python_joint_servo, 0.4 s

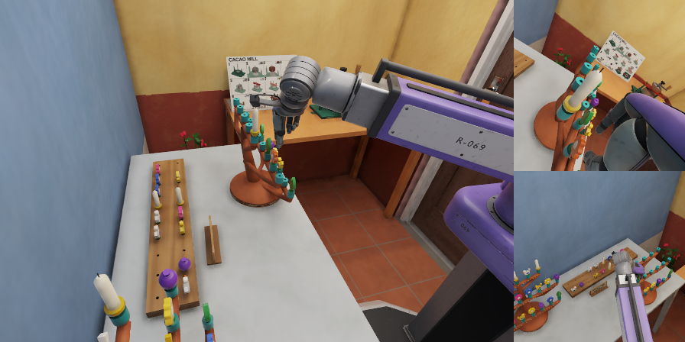R joints 28 100 33 -34 -86 69, 494 -351 1096, 1 0 -100, -16 -99 0, 13, tips 15 25 122, 15 70 123, 6 37 87, -9 31 79, -19 32 71. Torso joints 710. Base. Camera 683 267 1468, -17 -78 -60, -98 18 4
arm.servo_j([0.493, 1.742, 0.033, -0.599, -1.507, 1.204])
arm.gripper.move(0.013)
arm.move_thumb(0.015, 0.025, 0.122)
arm.move_index(0.015, 0.070, 0.123)
arm.move_middle(0.006, 0.037, 0.087)
arm.move_ring(-0.009, 0.031, 0.079)
arm.move_little(-0.019, 0.032, 0.071)
torso.move(0.710)
base.move(0.000, 0.000, 0.000)

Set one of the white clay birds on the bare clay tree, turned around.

arm.servo_j([0.347, 1.684, 0.099, -0.568, -1.793, 1.718])
arm.move_index(0.015, 0.069, 0.123)
arm.move_middle(0.006, 0.037, 0.086)
arm.move_ring(-0.009, 0.031, 0.078)
arm.move_little(-0.018, 0.032, 0.071)
